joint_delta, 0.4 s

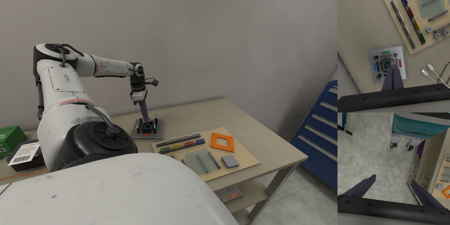R joints 125 30 -89 100 -56 102 -106, 371 -104 1206, 0 0 -100, 0 100 0, 128. L joints 55 115 -79 79 -65 70 -60, 200 709 954, 10 -5 -99, -35 -94 1, 2. Torso joints 403. Base. Head 70 33. Camera 100 84 1393, 29 79 -54, 94 -34 0

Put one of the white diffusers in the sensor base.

R499500499501500500501500 L518469414486507427482498 B500500500 E500500
